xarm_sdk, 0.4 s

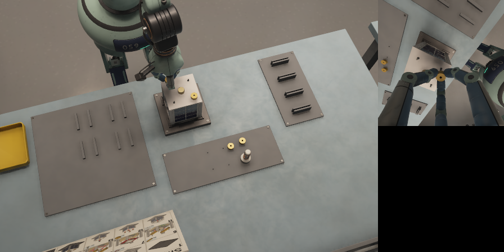R 350 52 152, 0 1 -100, -100 5 0, 14, tips 0 -15 146, 13 8 145, -13 7 146. Base. Camera 934 -64 1136, -39 12 -91, 29 96 0
arm.set_servo_cartesian([350.3, 51.9, 151.5, 180.0, 0.4, -92.7])
arm.set_gripper_position(82)
arm.move_thumb(0.0, -15.0, 146.2)
arm.move_index(12.7, 7.6, 145.4)
arm.move_middle(-12.7, 7.4, 145.8)
base.move(0.0, 0.0, 0.0)

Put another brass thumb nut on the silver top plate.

arm.set_servo_cartesian([350.0, 50.6, 150.4, 179.7, 0.2, -92.7])
arm.set_gripper_position(1)
arm.move_thumb(0.0, -3.7, 140.2)
arm.move_index(-0.1, -0.9, 137.8)
arm.move_middle(-0.5, -1.1, 138.7)
base.move(-0.1, 0.1, 0.0)
